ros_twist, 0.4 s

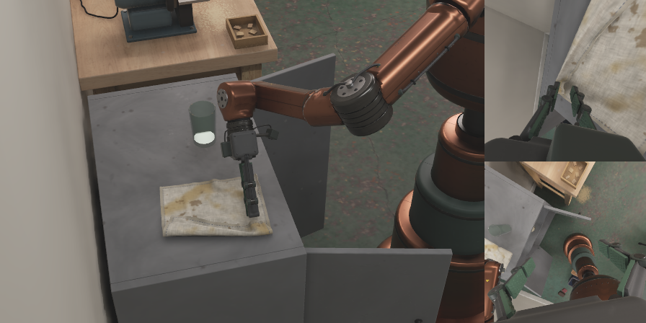R 502 94 1326, 0 0 -100, 0 -100 0, 138. L 343 678 940, -45 48 -76, 51 -56 -65, 28. Camera -309 1710 2177, 41 -62 -67, -85 -53 -3

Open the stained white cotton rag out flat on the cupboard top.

right_twist: {linear: {x: 0.000, y: 0.000, z: 0.000}, angular: {x: 0.00, y: 0.00, z: 0.00}}
right_gripper: {position: 0.138}
left_twist: {linear: {x: -0.001, y: 0.002, z: -0.001}, angular: {x: 0.01, y: 0.01, z: -0.01}}
left_gripper: {position: 0.028}
